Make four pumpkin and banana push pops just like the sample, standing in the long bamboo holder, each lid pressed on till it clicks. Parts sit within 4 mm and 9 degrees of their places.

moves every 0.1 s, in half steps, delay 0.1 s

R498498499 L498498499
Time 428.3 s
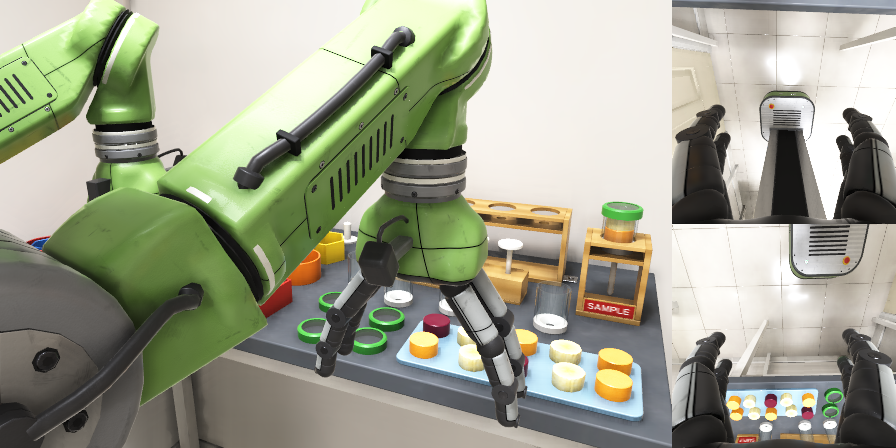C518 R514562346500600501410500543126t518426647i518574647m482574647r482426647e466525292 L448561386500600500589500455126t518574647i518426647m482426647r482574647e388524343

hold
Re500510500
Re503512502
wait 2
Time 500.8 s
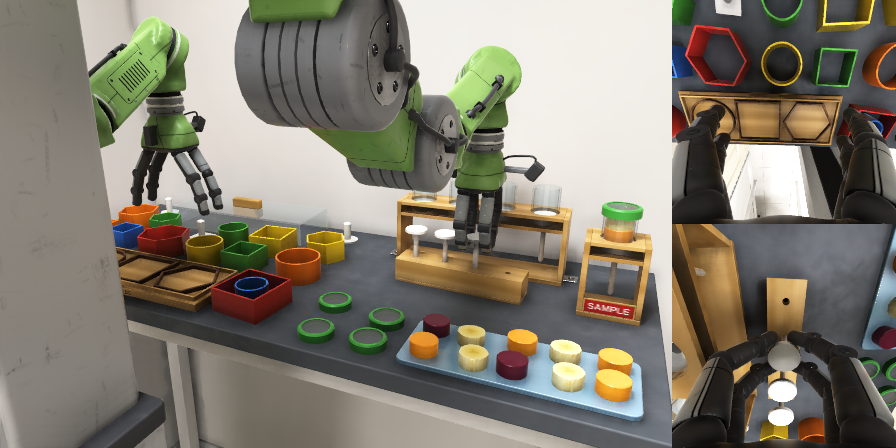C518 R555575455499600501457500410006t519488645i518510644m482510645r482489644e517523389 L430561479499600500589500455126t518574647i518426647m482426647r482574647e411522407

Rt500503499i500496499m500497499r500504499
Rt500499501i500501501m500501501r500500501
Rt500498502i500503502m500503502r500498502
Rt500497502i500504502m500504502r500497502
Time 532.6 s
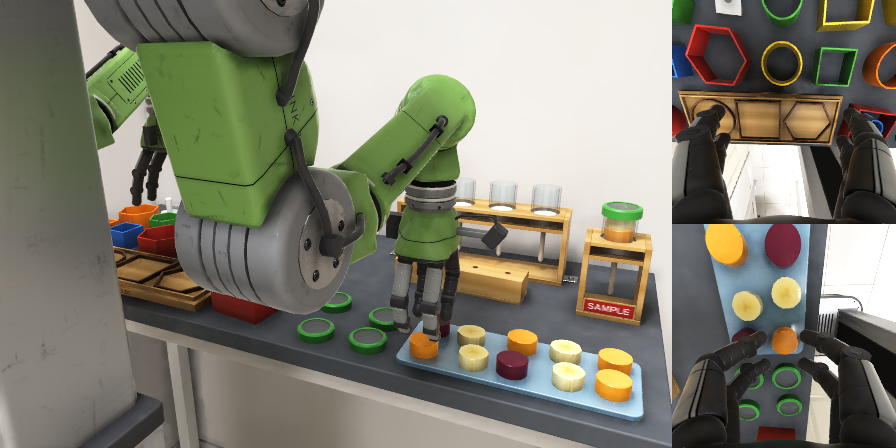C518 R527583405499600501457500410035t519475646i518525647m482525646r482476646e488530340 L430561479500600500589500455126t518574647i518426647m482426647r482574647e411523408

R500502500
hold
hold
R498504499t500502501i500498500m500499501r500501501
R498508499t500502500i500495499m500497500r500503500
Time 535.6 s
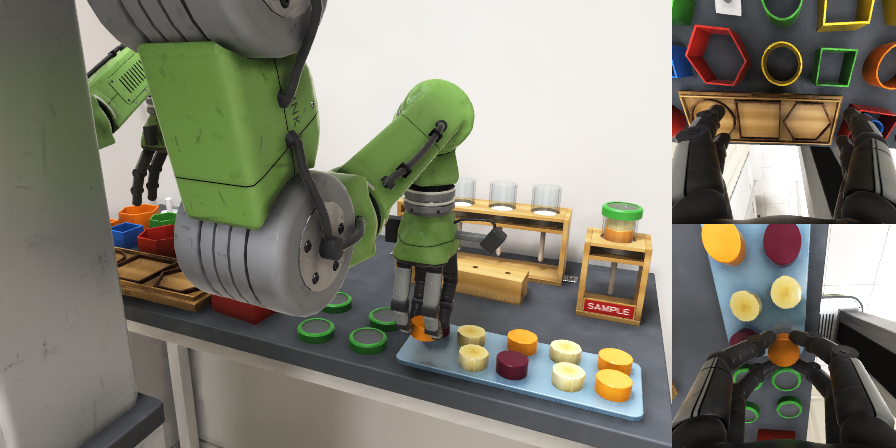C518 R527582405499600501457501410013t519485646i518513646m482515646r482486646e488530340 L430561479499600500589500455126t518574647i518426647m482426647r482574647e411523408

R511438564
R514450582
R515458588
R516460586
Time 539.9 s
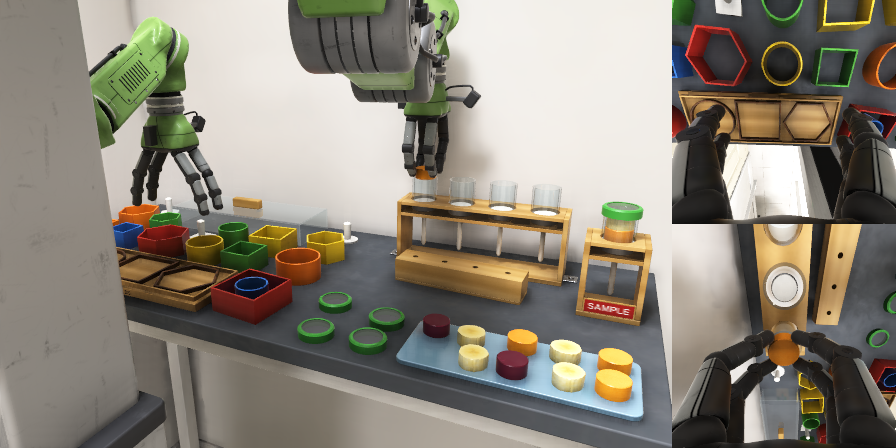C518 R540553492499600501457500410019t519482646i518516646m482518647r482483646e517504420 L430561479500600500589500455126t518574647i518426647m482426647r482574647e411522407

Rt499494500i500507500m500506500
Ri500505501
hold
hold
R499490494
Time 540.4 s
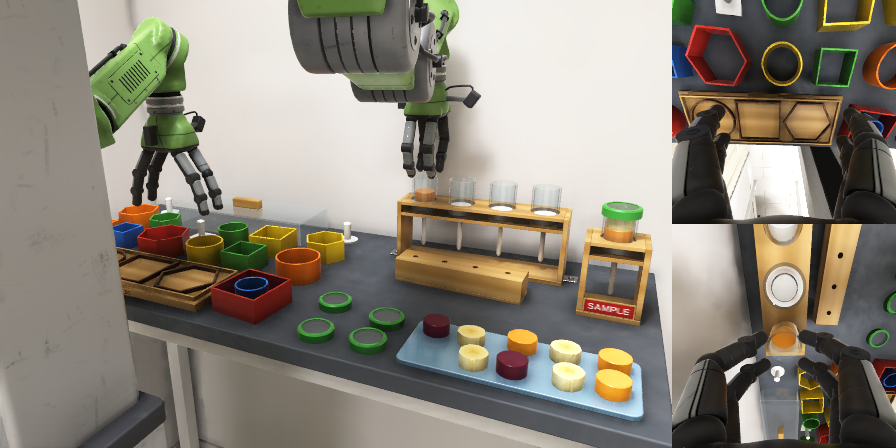C518 R540553492499600501457500410034t518475646i518525647m482525647r482475646e517504420 L430561479500600500589500455126t518574647i518426647m482426647r482574647e411522407

R500480490
R503476474
R506480454
R509490431
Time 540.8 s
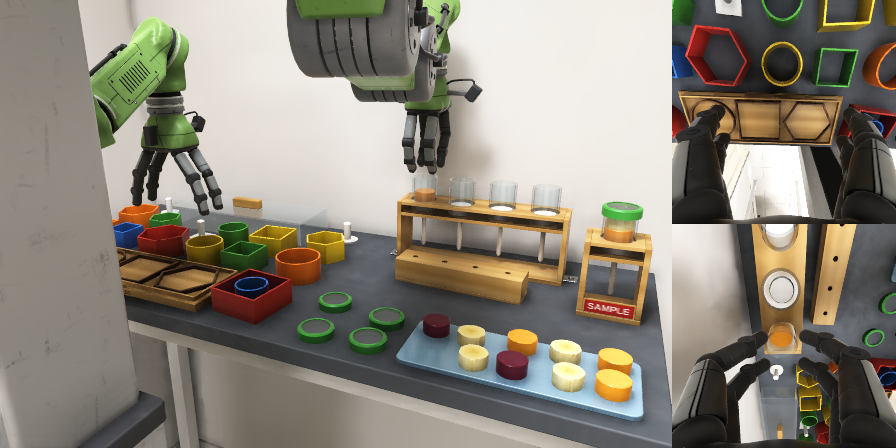C518 R540549490499600501457500410034t518475646i518525647m482525647r482475646e517504418 L430561479500600500589500455126t518574647i518426647m482426647r482574647e411522407

R512498413
R515506403
R517514401
R518524402
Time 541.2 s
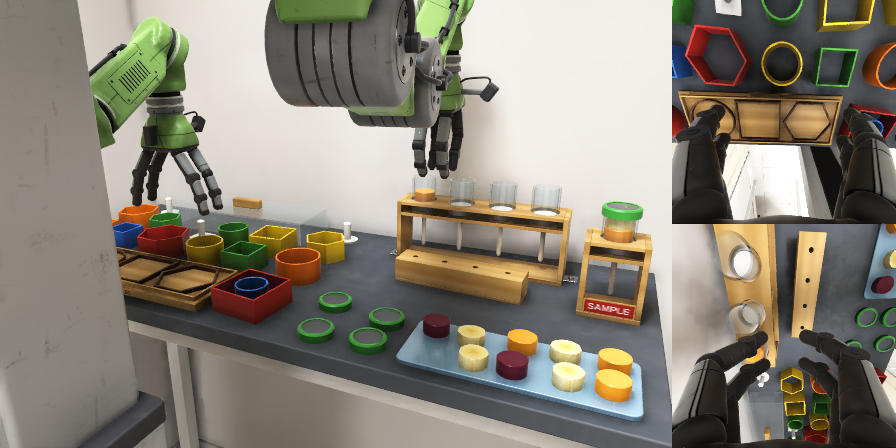C518 R543549472499600502457501410034t518475646i518525647m482525647r482475646e516511404 L430561479500600500589500455126t518574647i518426647m482426647r482574647e411522407

R520530404
R521536405
R520540406
R522540408
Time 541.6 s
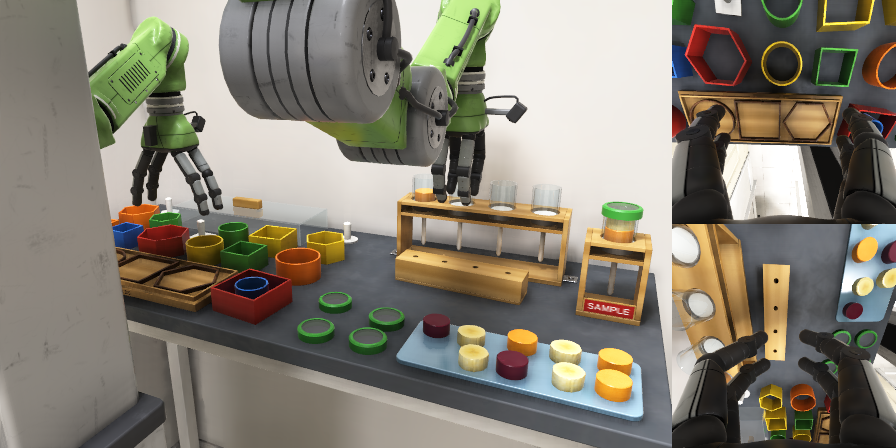C518 R547555452499600502457501410034t518475646i518525647m482525647r482475646e513517387 L430561479500600500589500455126t518574647i518426647m482426647r482574647e411522408

R523538409
R523536409
R522538408
R522540410
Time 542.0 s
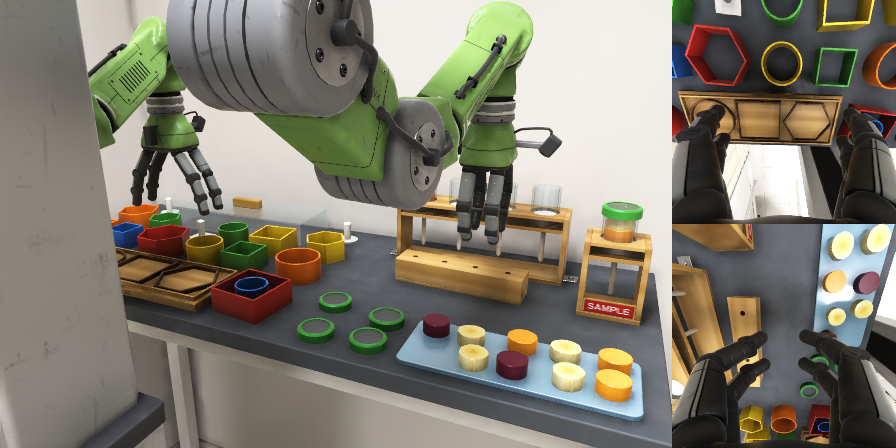C518 R552563432499600501457501410034t518475646i518525647m482525647r482475646e509523372 L430561479500600500589500455126t518574647i518426647m482426647r482574647e411522408

R522542413
R520544419
R516550428
R508552451
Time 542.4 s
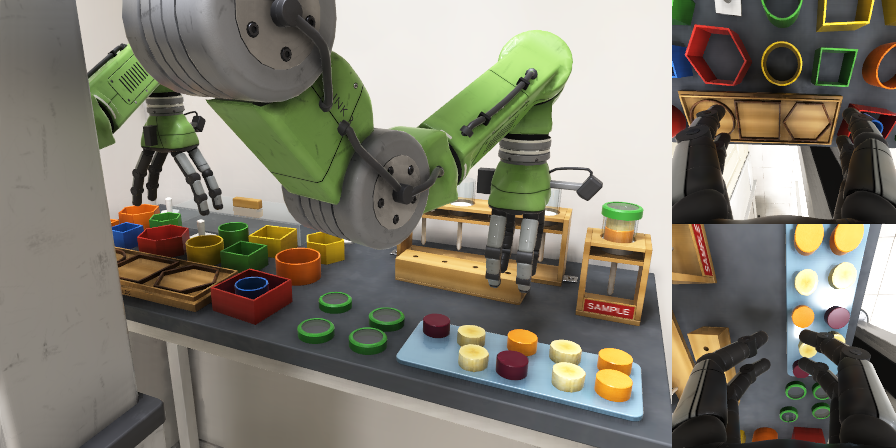C518 R557573413499600501457501410034t518475646i518525647m482525647r482475646e503528362 L430561479500600500589500455126t518574647i518426647m482426647r482574647e411523408

R504550472
R503536487
R499524494
hold
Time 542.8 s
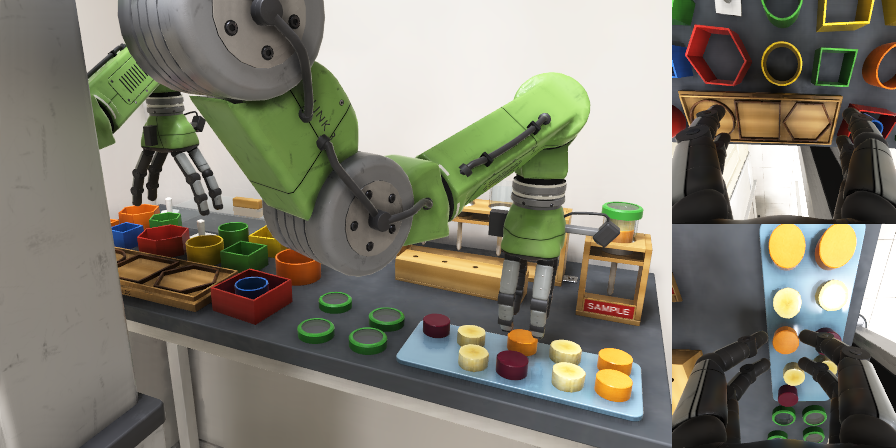C518 R559583406499600501457500410034t518475646i518525647m482525647r482475646e499531358 L430561479499600500589500455126t518574647i518426647m482426647r482574647e411523408

R498502499
hold
hold
R500504497t500502500i500498500m500498500r500502500
R498508496t500503500i500495499m500495499r500504500
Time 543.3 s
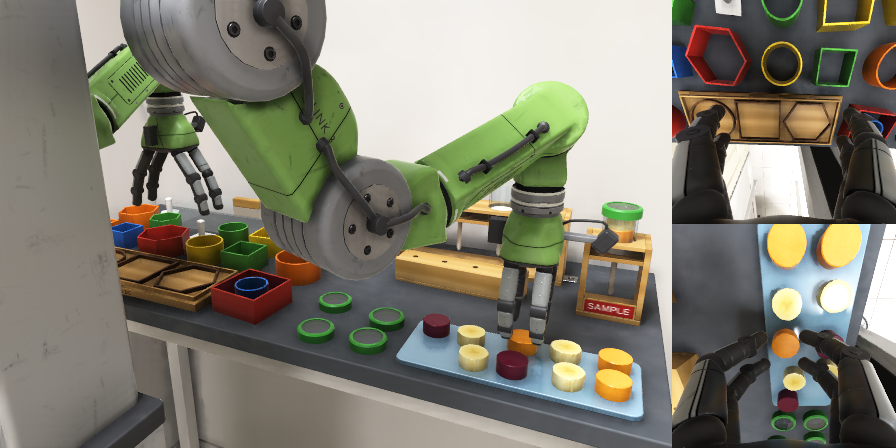C518 R559585406499600501457500410034t518475646i518525647m482525647r482475646e499532358 L430561479499600500589500455126t518574647i518426647m482426647r482574647e411523408

R500514497t500501500i500498500m500499500r500501500
R498518499t500502500i500496499m500496499r500503500
R498516499t500499500i500501500m500501500r500499500
R498512496
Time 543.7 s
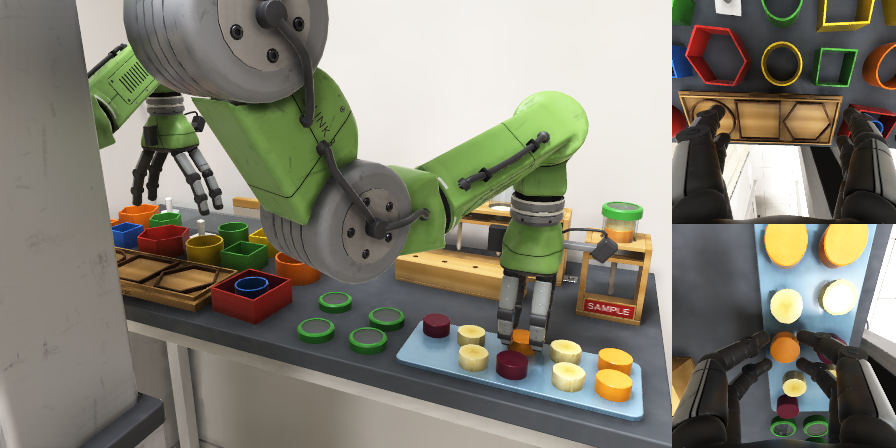C518 R559588405499600500457500410029t518477646i518522646m482522646r482477646e499532358 L430561479499600500589500455126t518574647i518426647m482426647r482574647e411523408

Rt500499500
hold
Re500478503
Rt500504500i500496500m500496500r500504500e500478503
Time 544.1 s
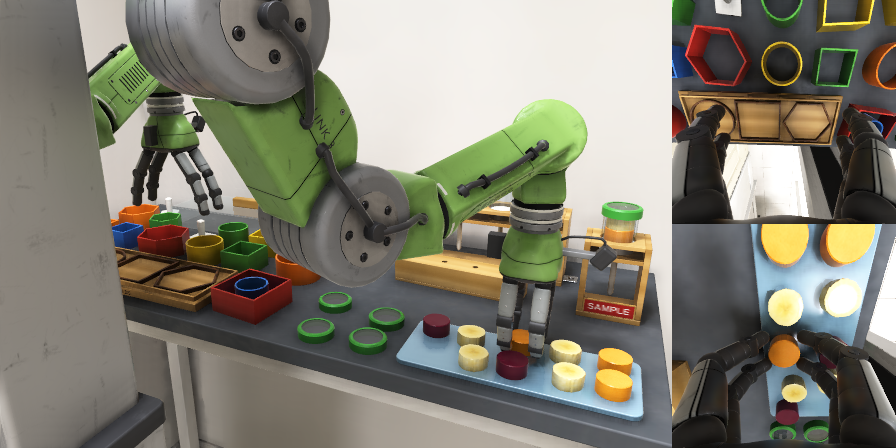C518 R559590405499600501457500410030t518476646i518523646m482522646r482477646e499533358 L430561479499600500589500455126t518574647i518426647m482426647r482574647e411523408

Re500486503
Rt500504500i500496500e500490503
Rt500504500i500496500m500496500r500504500e500490503
Rt500504500i500496500m500496500r500504500
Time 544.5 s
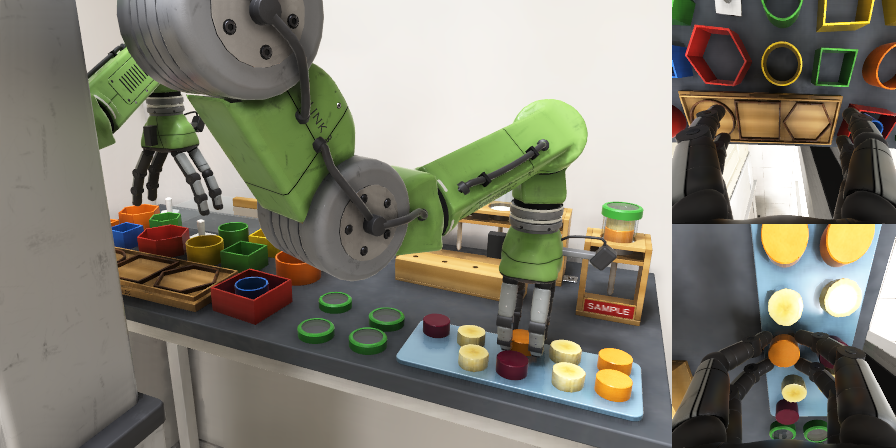C518 R559590405499600500457500410023t518480646i518519646m482519646r482480646e499532358 L430561479499600500589500455126t518574647i518426647m482426647r482574647e411523408

Rt500504500i500496500m500496500r500504500
Rt500499500i500496500m500501500r500504500
Rt500502499i500498499m500497499r500502499
Rt500505498i500493497m500492497r500507497
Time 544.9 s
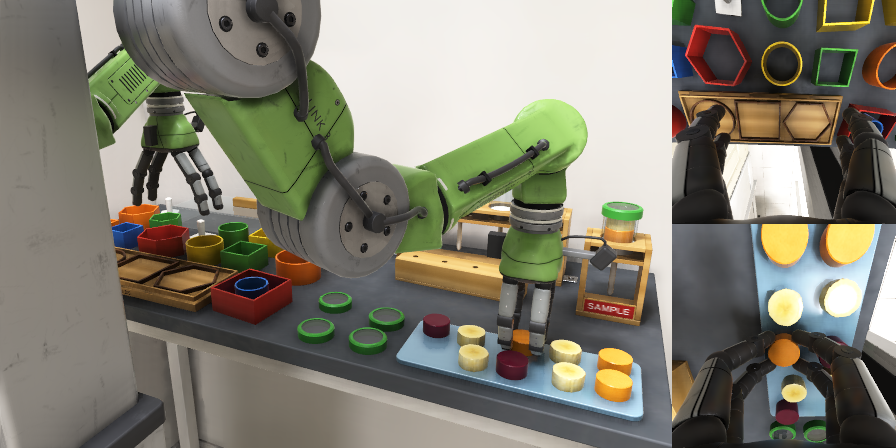C518 R559590405499600500457500410017t518483647i518516647m482517647r482483647e499531358 L430561479499600500589500455126t518574647i518426647m482426647r482574647e411523408

Rt500506498i500492497m500491497r500508497
hold
Rm500495499
hold
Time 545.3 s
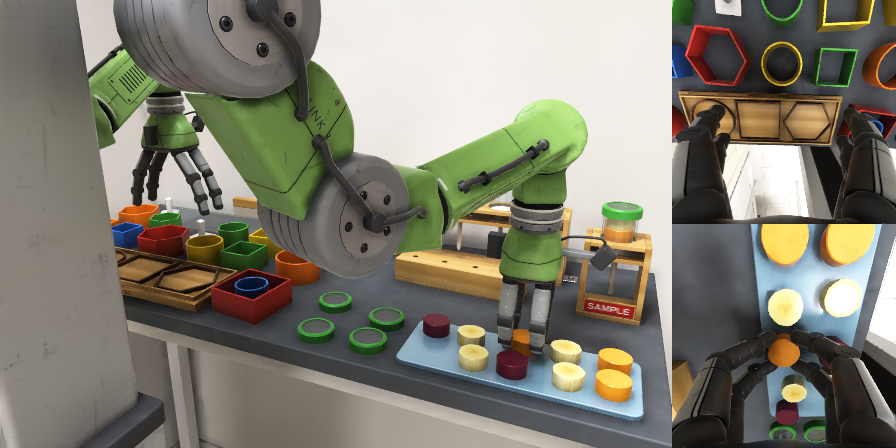C518 R559590405499600500457500410015t518484646i518515646m482514645r482485646e499531358 L430561479499600500589500455126t518574647i518426647m482426647r482574647e411523408

Rr500504499
hold
R498494499
R498486499i500495498m500498499r500503499
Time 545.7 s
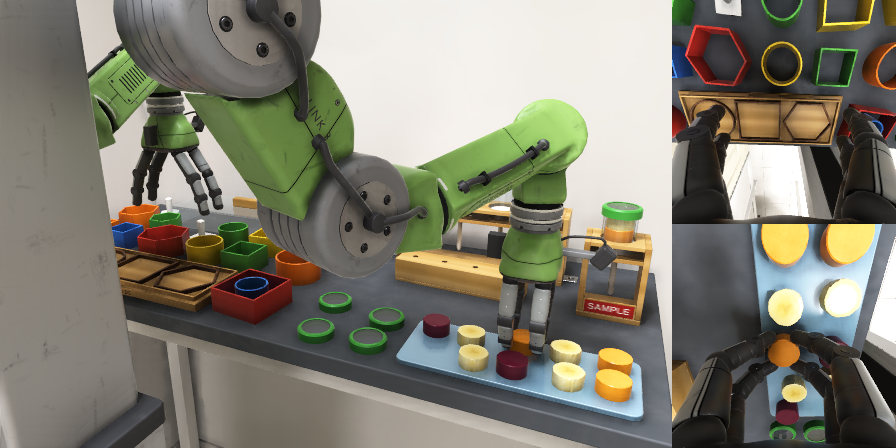C518 R559589405499600500457500410015t518484646i518515646m482514646r482486646e499531358 L430561479499600500589500455126t518574647i518426647m482426647r482574647e411523408

R498474499t500503499i500496498m500499499r500502499
R497460498
R496446505
R496434518i500495499
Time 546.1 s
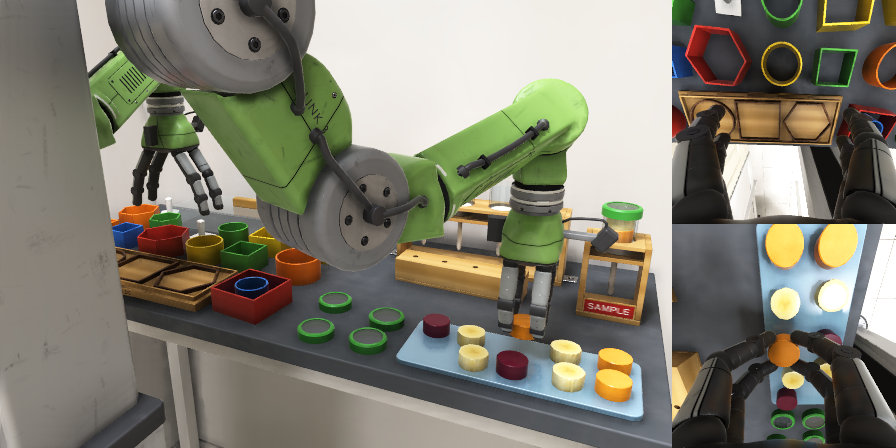C518 R559583405499600501457500410015t519484646i518515646m482514645r482485646e498529358 L430561479499600500589500455126t518574647i518426647m482426647r482574647e411523408

R495434539t500504499i500494499m500497500r500503499
R493442563i500493498m500497499r500504499
R494450579i500494498r500503499
R494454582t500502499i500495498m500499499r500502499
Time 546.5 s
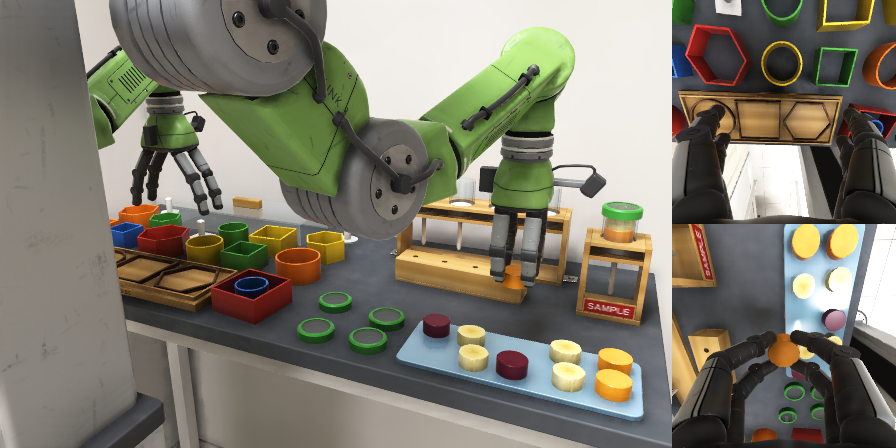C518 R558569416500600500457500410014t519485646i518515646m482514646r482486646e503525362 L430561479499600500589500455126t518574647i518426647m482426647r482574647e411523408

R494454582m500499500
R494454579t500503499
R492454578
R491456579i500496499r500502500
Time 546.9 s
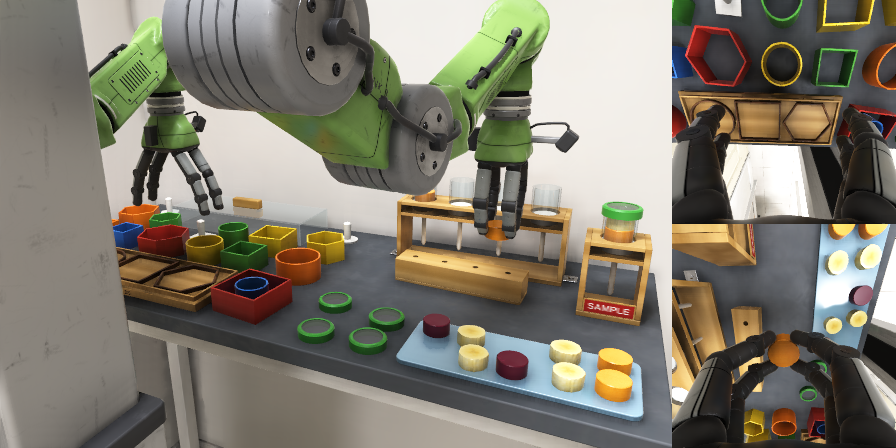C518 R556559435499600500457500410015t519484646i518515646m482514646r482485645e511520374 L430561479499600500589500455126t518574647i518426647m482426647r482574647e411523408

R493456581e525456563 Le500502500
R494458582i500494498m500497499r500503499
R495464585t499504498i500493497r500504498
R496470586m500496498r500505498
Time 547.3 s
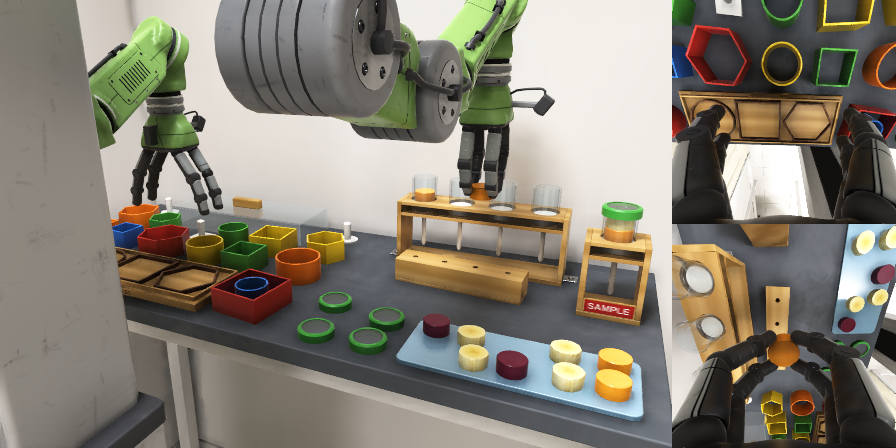C518 R555550453499600500457499410015t519485646i518515646m482514646r482485646e517511388 L430561479499600500589500455126t518574647i518426647m482426647r482574647e411523408

R500474587
R503482586r500504499
R505490581
R504498569
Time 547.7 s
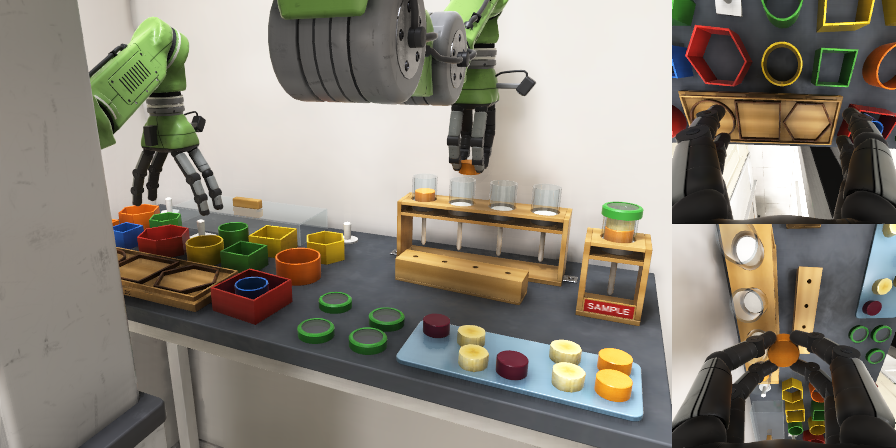C518 R555546473499600499457499410014t518485646i518514646m482514645r482486646e522504405 L430561479499600500589500455126t518574647i518426647m482426647r482574647e411523407

R503508551
R502520530
R500524513
R500520503
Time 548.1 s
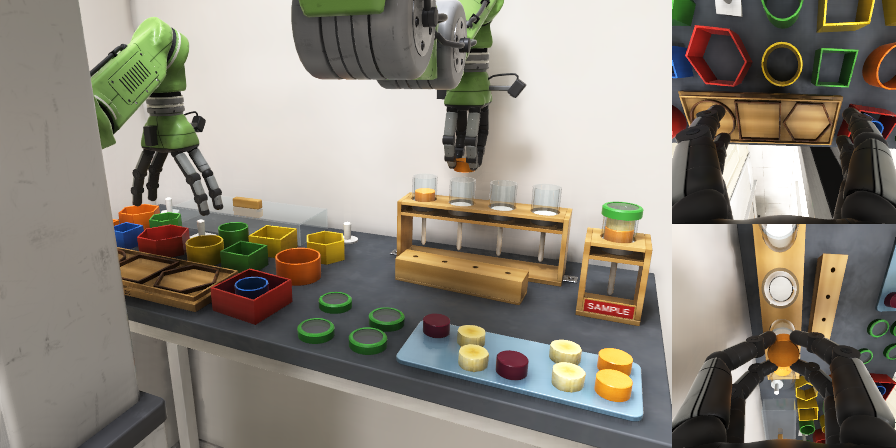C518 R555549483499600499457499410014t518484646i518514645m482514645r482486646e524500415 L430561479499600500589500455126t518574647i518426647m482426647r482574647e411523407

R500512497t500504499i500495499m500498500r500503499
Rt500503499i500497499m500499500r500501499
hold
Ri500496498
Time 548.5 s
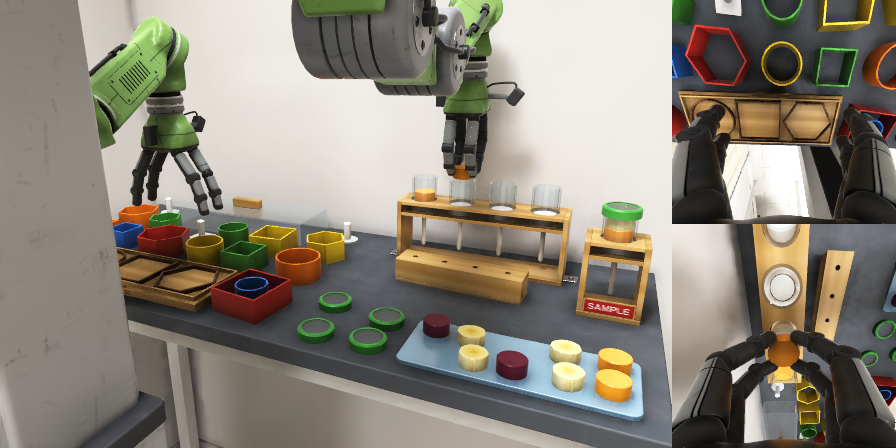C518 R555551483499600500457500410014t518485646i518515646m482514646r482485645e524502415 L430561479499600500589500455126t518574647i518426647m482426647r482574647e411523407

Rr500502500
hold
R498500496
hold
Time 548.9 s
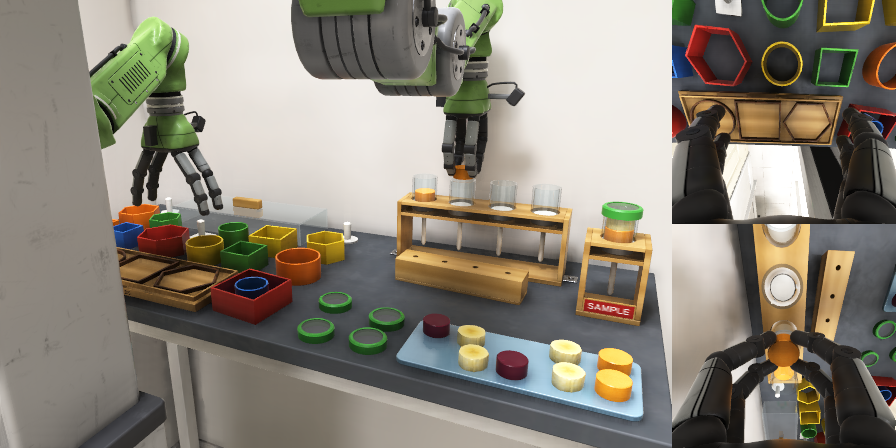C518 R555551484499600501457500410014t518485646i518515645m482514646r482485646e524502415 L430561479499600500589500455126t518574647i518426647m482426647r482574647e411523407

R500502497
R501504498
hold
R498500499
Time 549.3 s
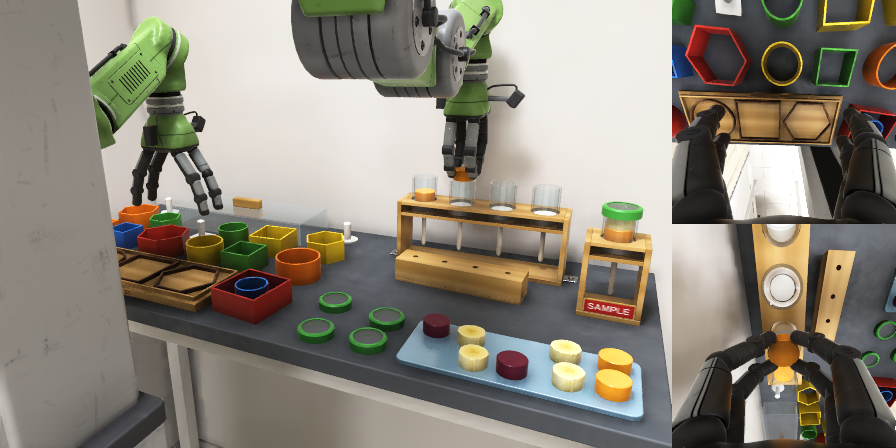C518 R556552483499600500457500410014t518485646i518515645m482514646r482485646e524502414 L430561479499600500589500455126t518574647i518426647m482426647r482574647e411523407

R497500498
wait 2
R500498497
Rt500501500i500498500m500499500r500501500
Rt500499500i500499500m500499500r500501500
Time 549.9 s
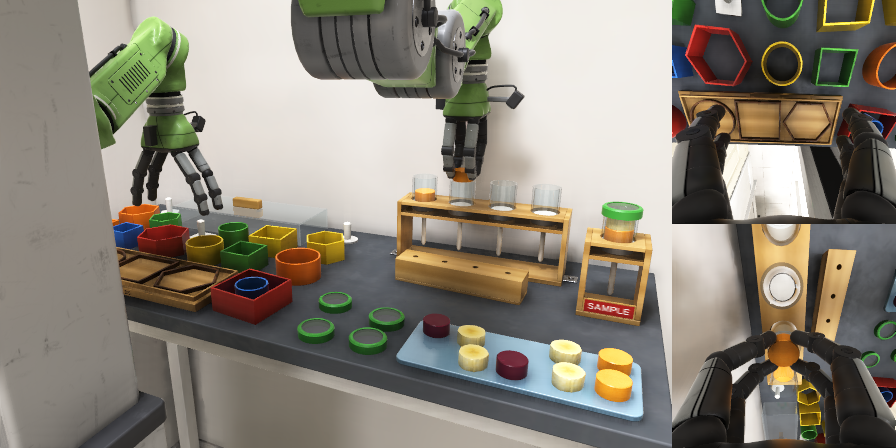C518 R555552483499600501457500410015t518485646i518515645m482514646r482485646e524503414 L430561479499600500589500455126t518574647i518426647m482426647r482574647e411523407

Ri500501500m500501500r500499500
Rt500498500i500502500m500502500r500498500
Rt500498500i500503500m500503500r500497500
Rt500497500i500503500m500504500r500497500
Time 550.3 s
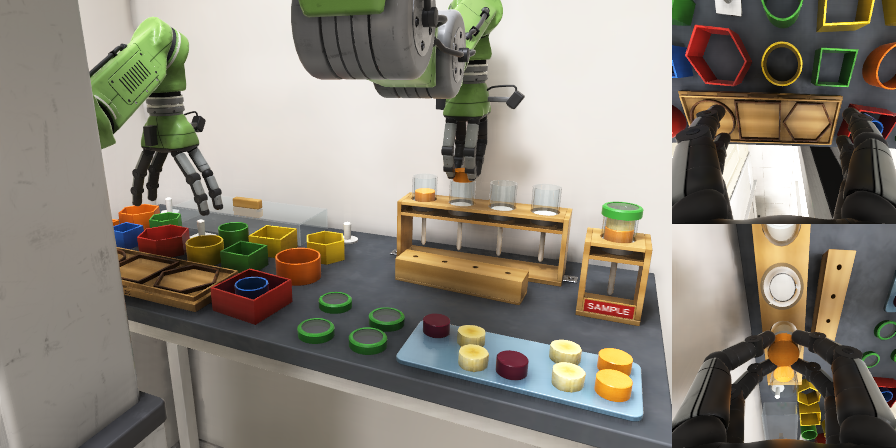C518 R555552483499600501457500410018t518483646i518517646m482516646r482484646e524503414 L430561479499600500589500455126t518574647i518426647m482426647r482574647e411523407

Rt500493500i500507500m500508500r500493500
Rr500493500
Rm500506500
hold
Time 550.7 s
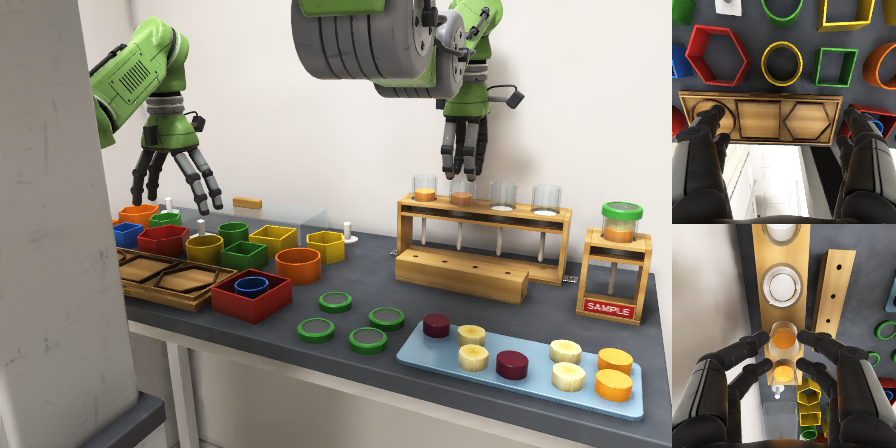C518 R555552483499600501457500410031t518476646i518523646m482523646r482477646e524503414 L430561479499600500589500455126t518574647i518426647m482426647r482574647e411523407

Rt500499501i500502501m500502501
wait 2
R500490497
R501482493
R503478477
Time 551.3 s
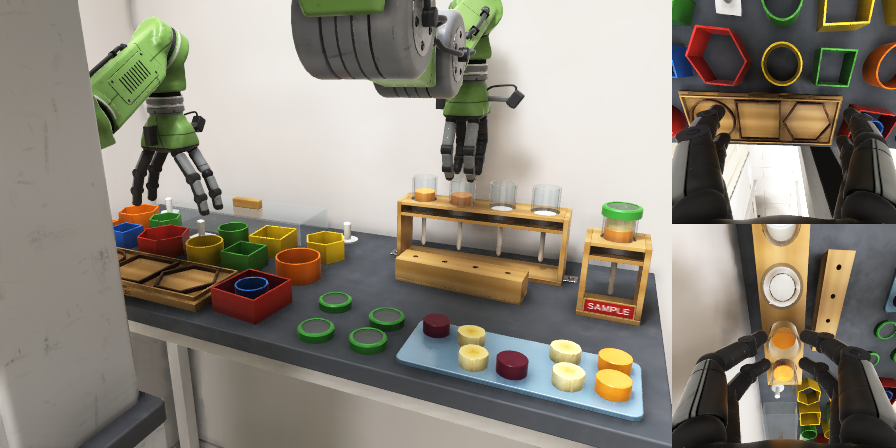C518 R555552483499600501457500410035t518475647i518526647m482525647r482475646e524502414 L430561479499600500589500455126t518574647i518426647m482426647r482574647e411523407

R505480458
R509488436
R513498419
R519506405
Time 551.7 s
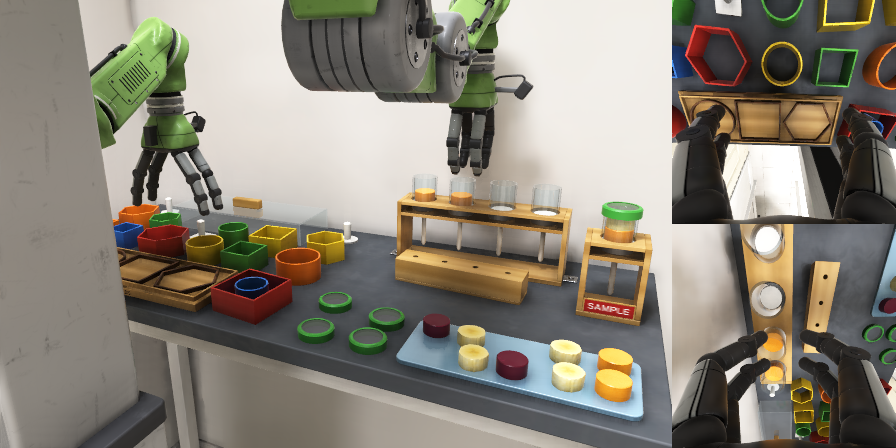C518 R557548475499600501457501410035t518475647i518526647m482525647r482475646e523504408 L430561479500600500589500455126t518574647i518426647m482426647r482574647e411523407

R521512402
R524518405
R528522410
R528528413
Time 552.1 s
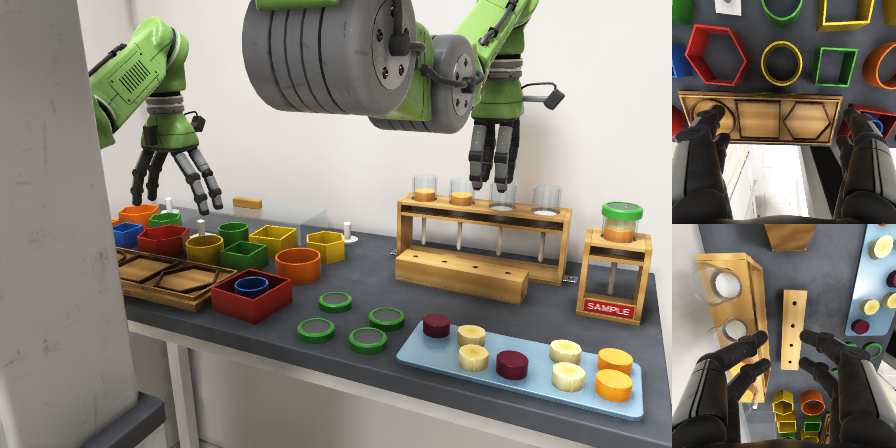C518 R562550455499600502457501410035t518475647i518526647m482525647r482475646e521510393 L430561479500600500589500455126t518574647i518426647m482426647r482574647e411523407

R528532413t500502500i500498500m500498500r500501501
R528532413t500505498i500494498m500494498r500504499
R527532414t500502500i500498500m500498500r500501501
R527536414r500501500
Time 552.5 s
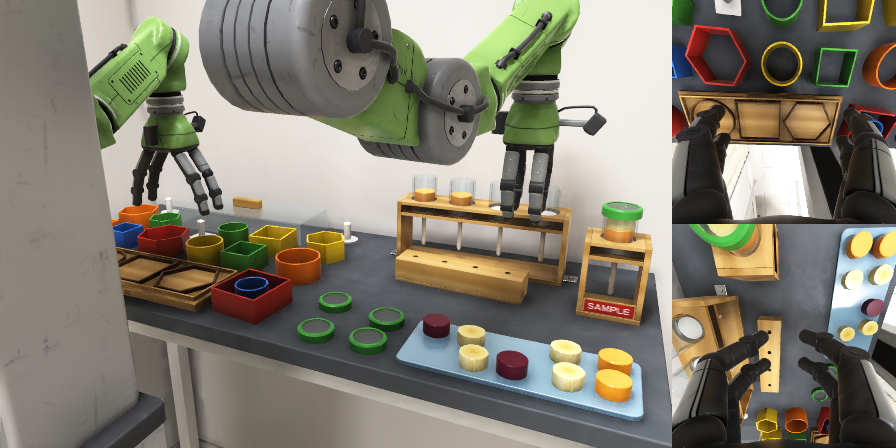C518 R568557436499600501457501410031t518477647i518524647m482524647r482476647e519515380 L430561479500600500589500455126t518574647i518426647m482426647r482574647e411523408

R528538413
R528536413
R528534415
R528534413
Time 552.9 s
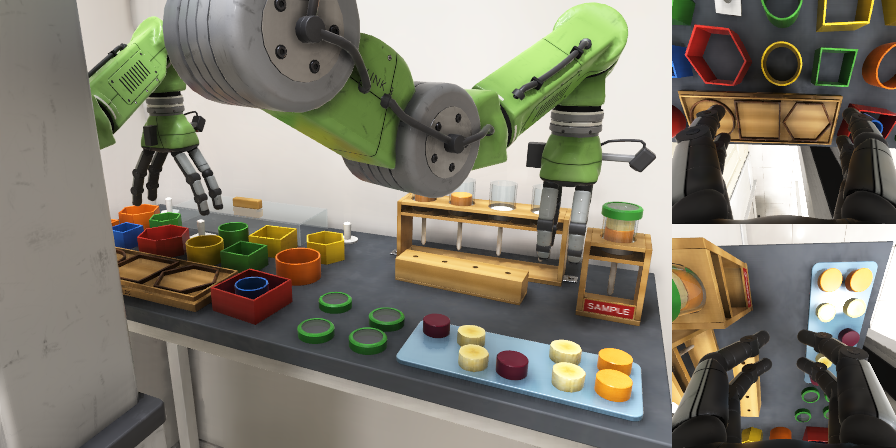C518 R574565417499600501457501410030t518477647i518523647m482523647r482477647e515520371 L430561479500600500589500455126t518574647i518426647m482426647r482574647e411523408

R524534412
R521538422
R519544434
R515548456
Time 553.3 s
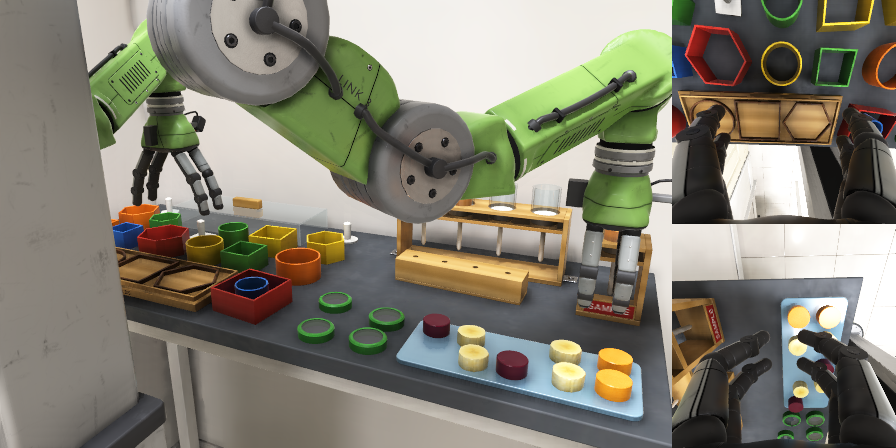C518 R580573399499600501457501410030t518477647i518523647m482523647r482477647e512523364 L430561479500600500589500455126t518574647i518426647m482426647r482574647e411523408

R507546478
R502534491
R498522496
hold
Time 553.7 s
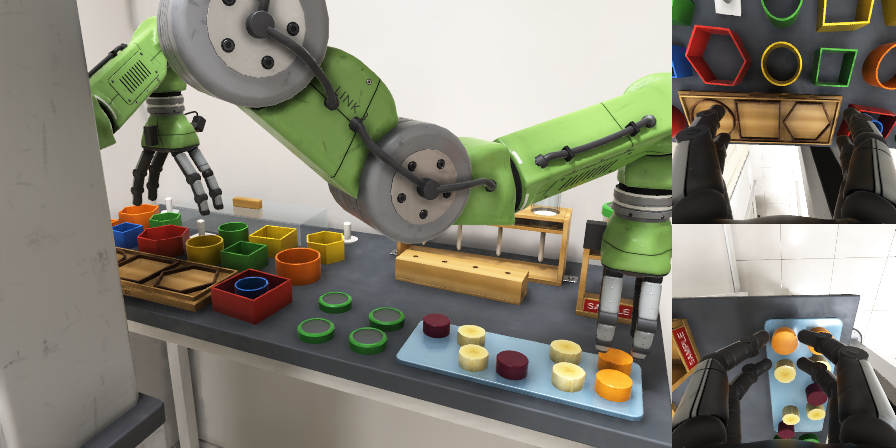C518 R583583393499600501457500410030t518477647i518523647m482523647r482477647e512526363 L430561479499600500589500455126t518574647i518426647m482426647r482574647e411523408

hold
R498498499
hold
Rt500502500i500498500m500498500r500501500
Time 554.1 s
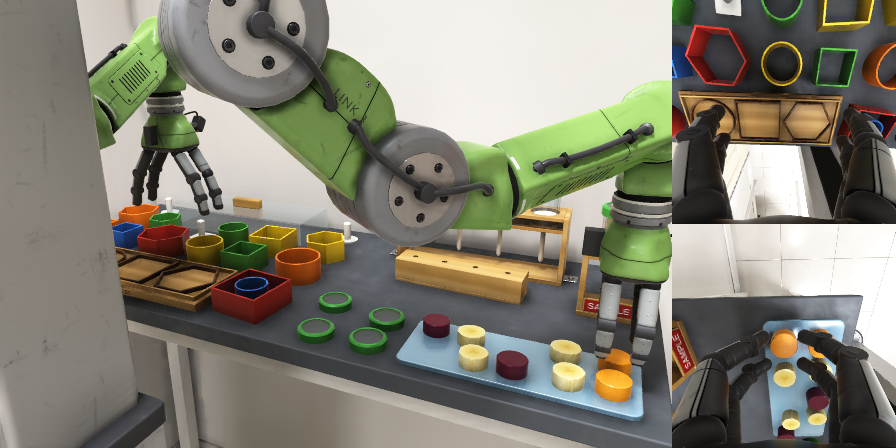C518 R583584392499600501457500410030t518477647i518523647m482523647r482477647e511526363 L430561479499600500589500455126t518574647i518426647m482426647r482574647e411523408

R500502500
R498506499t500501500m500499500
R497510500r500501500
R496512499
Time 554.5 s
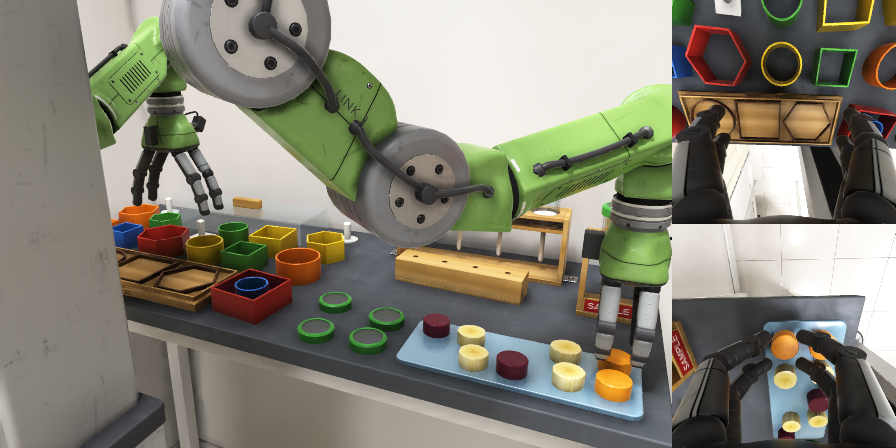C518 R583585393499600500457500410027t518479647i518522647m482522647r482478647e512527363 L430561479499600500589500455126t518574647i518426647m482426647r482574647e411523408

R497514498
R498514499
R498512499
R497508498
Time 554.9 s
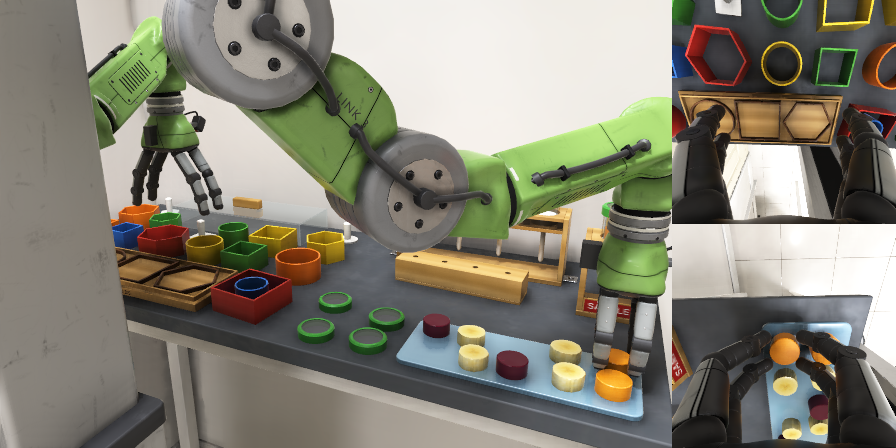C518 R582589393499600501457500410027t518479647i518521647m482522647r482478647e511528363 L430561479499600500589500455126t518574647i518426647m482426647r482574647e411523408

hold
R498500499
Rt500504500i500497500m500497500r500503500
Rt500506500i500494500m500494500r500505500
Rr500505500
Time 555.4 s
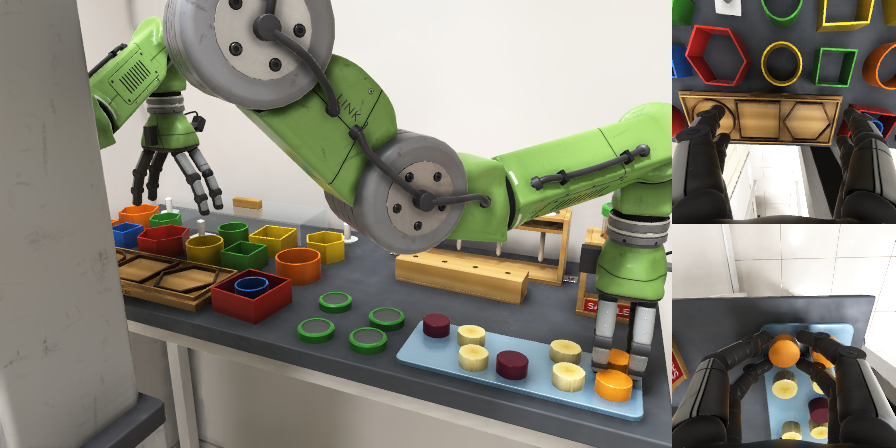C518 R582590393499600501457500410026t518479647i518521647m482521647r482479647e511528363 L430561479499600500589500455126t518574647i518426647m482426647r482574647e411523408

Rt500506500i500494500m500494500r500505500
Rt500501500i500494500m500499500r500501500
Rt500504498i500495498m500494498r500505498
Rt500506497i500491496m500489496r500509496
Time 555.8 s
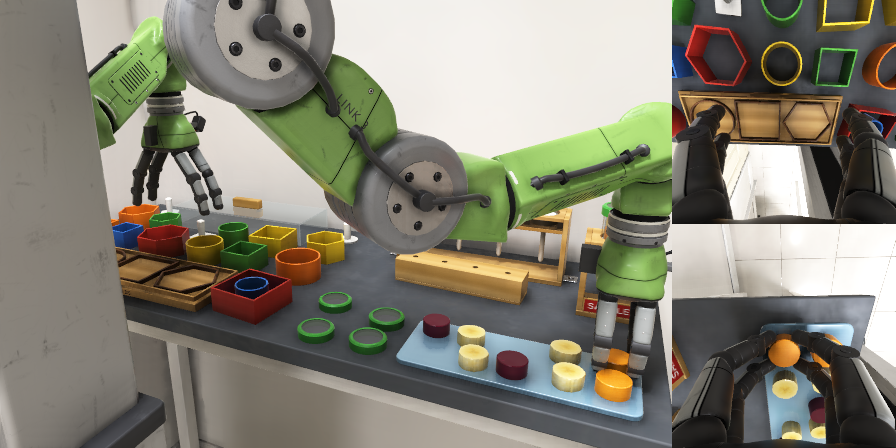C518 R582590393499600501457500410016t519484647i518516647m482518648r482482647e511528363 L430561479499600500589500455126t518574647i518426647m482426647r482574647e411523408

Rt500507497i500493496m500490496
Rr500509497
R498496499i500494498
R498490499
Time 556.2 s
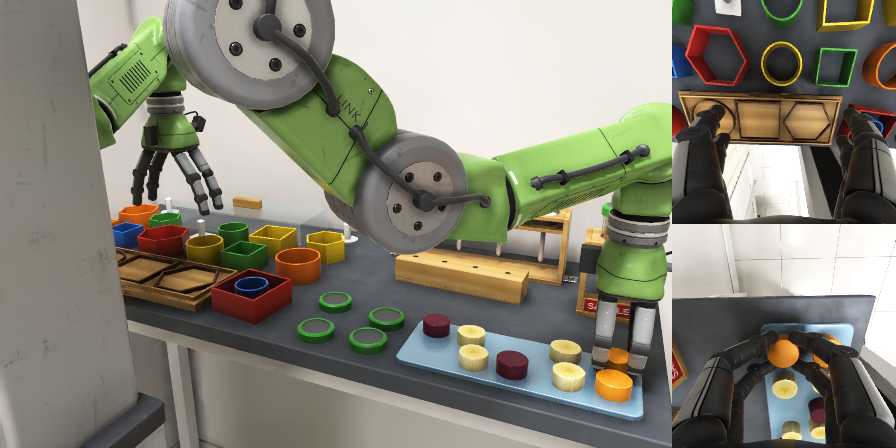C518 R582590393499600501457500410009t519487646i518512645m482515646r482484646e511528363 L430561479499600500589500455126t518574647i518426647m482426647r482574647e411523408

R498480499
R498464499
R497450500
R496436515
